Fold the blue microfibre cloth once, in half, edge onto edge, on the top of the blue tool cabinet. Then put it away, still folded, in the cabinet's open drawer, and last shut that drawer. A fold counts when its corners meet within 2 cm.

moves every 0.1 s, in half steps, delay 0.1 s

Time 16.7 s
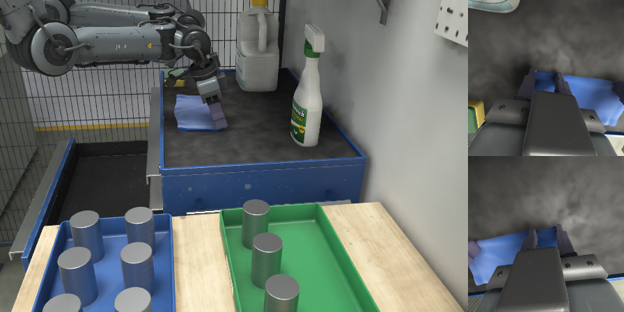C529 R491616498529596503512500401039e413551436 L484616544529596504512500401040e378555542

R499504502 L500508498500500500490
R499504504500500500490 L499506496500500500490
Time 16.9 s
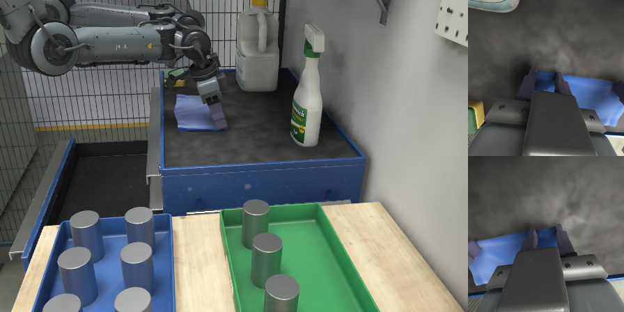C529 R491616498529596503512500401039e413551436 L484616544529596504512500401040e378555542

R499504506 L499506494500500500490
R497504507 L500506492500500500490
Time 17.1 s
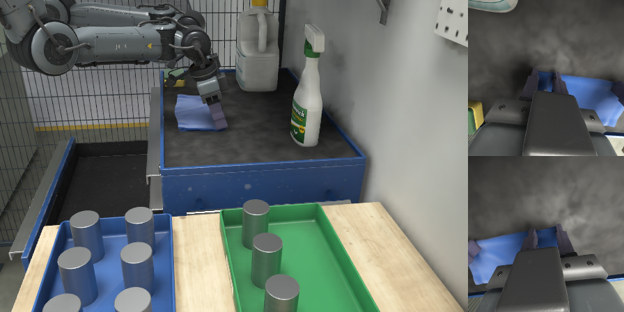C529 R491616499529596504512500401039e413551436 L484616543529596503512500401031e378555542

R497504507498500500490 L500506490500500500490
R497506507500500500490 L500506490500500502490
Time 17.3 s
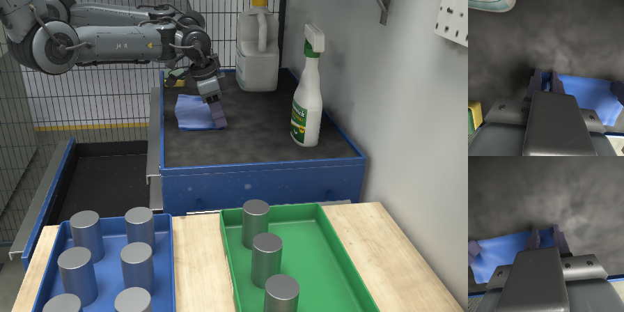C529 R490616500529596504512500401029e413551437 L484616543529596503512500401021e378555542

R497506507500500500490 L498506490500500502492
R496504509500500500490 L498506490500500500494
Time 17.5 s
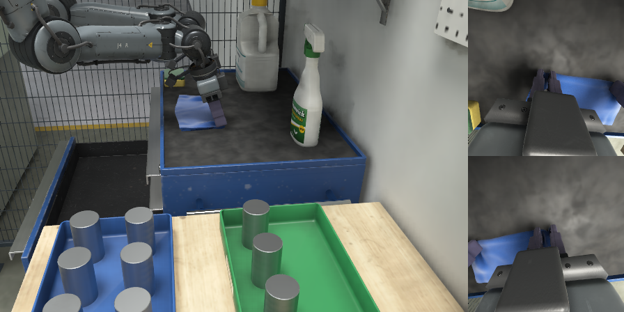C529 R491616500529596503512500401020e414550437 L484616542529596504512500401012e378555543

R498500499500500500494 L498500500500500500495
R498502499500500500494
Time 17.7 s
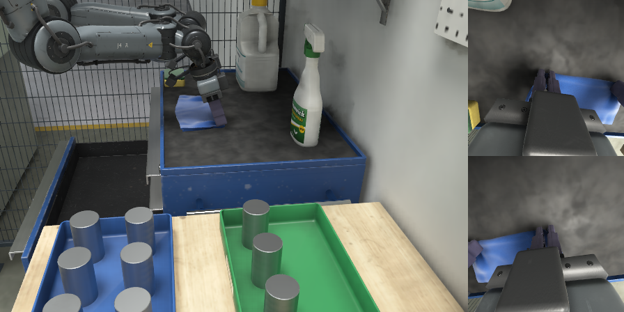C529 R491616500530595504512500401011e414550437 L485616541529596504512500401009e378555543

R500504498
L500504498
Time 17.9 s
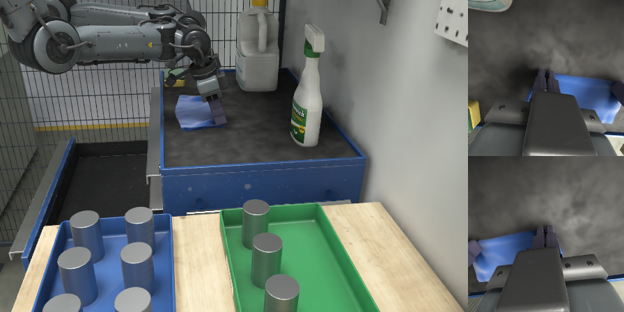C529 R490616500530595504512500401008e413550437 L484616541529596504512500401008e378555543

hold
hold
R499496496 L498496499
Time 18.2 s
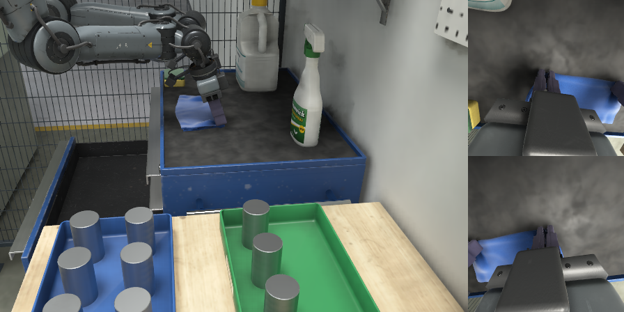C529 R490616500530595504512500401008e413550437 L485616541529596504512500401008e378555543

R497486495 L497486497
R496472493 L496472493
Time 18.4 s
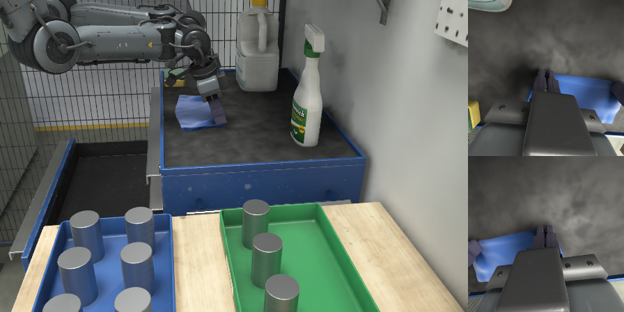C529 R490615500530595504512500401008e413551437 L484615541529596504512500401008e378555543

R496458491 L494458491
R491448486 L489450486500500502500
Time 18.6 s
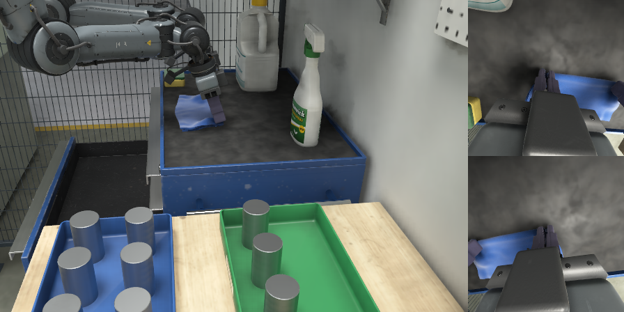C529 R490613499530595504512500401008e414551435 L484612540529596503512500401007e378555542

R481446480499500504500 L479444482
R466446477497498507500 L464446478499498506500
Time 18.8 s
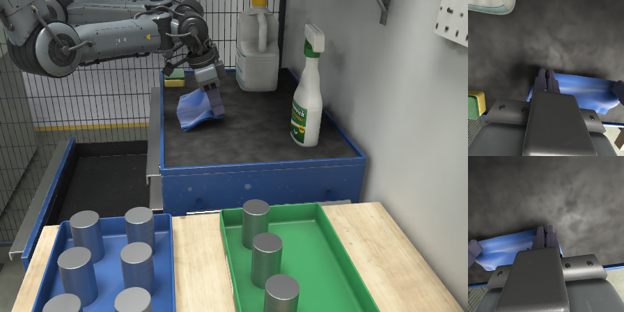C529 R489607498530595504512500401008e416551432 L483607539529596504512500401007e377555541

R451450475498496509500 L448452473498496511500
R433462466498496511500 L433462466498496511500
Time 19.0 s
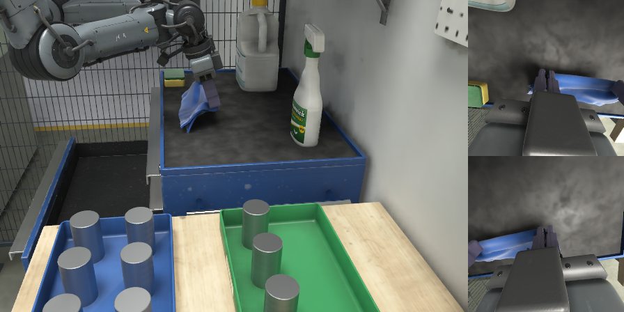C529 R485600496528596504513500401008e419552426 L479601537527596503513500401007e374555541

R419474461497496513500 L418474464498496509500
R411488461 L408488466500496508500
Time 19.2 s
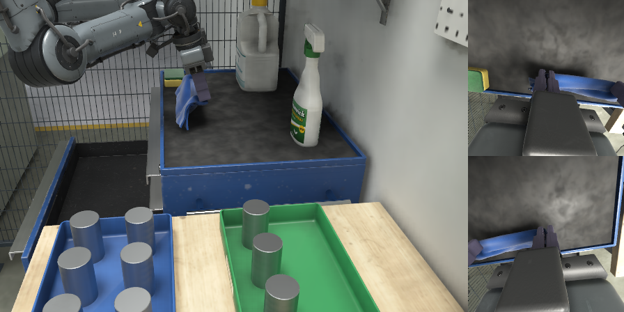C529 R478596492524597504514500401008e422552419 L472596533523597503514500401007e370555540

R407498464499498504500 L407500464
R405508463 L405508465
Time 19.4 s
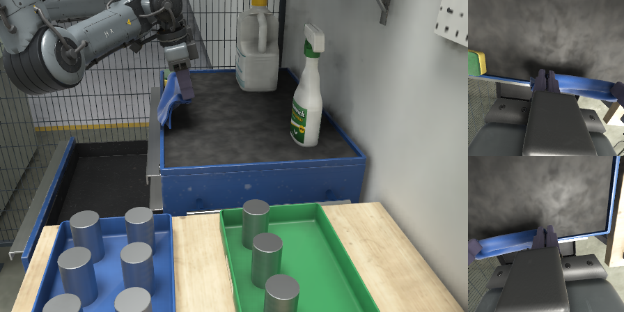C529 R469594488521598503515500401008e423551411 L462594529520598503516500401007e362554543

R403512463 L404512465
R404518467499500502500 L404518467499500502500
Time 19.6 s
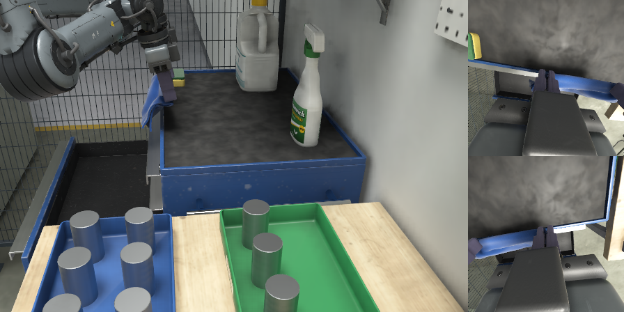C529 R458595484520598503516500401008e424550403 L451595525520598503516500401007e354551550

R404522469499500504500 L404522469
R403530471499500506500 L405530471499500504500
